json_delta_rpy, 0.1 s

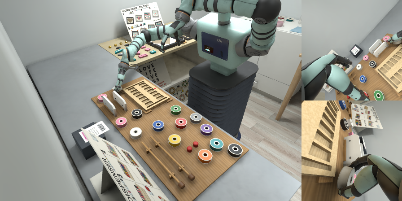R 642 -263 53, 43 -17 -89, 62 77 16, 50, tips 13 8 105, 20 70 105, 5 71 105. L 467 19 343, 0 0 -100, -100 0 0, 81, tips 13 10 103, 20 -89 104, 5 -89 105. Base. Camera 1026 654 704, -44 -65 -62, -80 59 -6

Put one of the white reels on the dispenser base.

{"right": {"position": {"x": -3.3, "y": 2.6, "z": 3.4}, "rotation": {"roll": 3.1, "pitch": 1.8, "yaw": -2.1}, "grip": 0.44}}
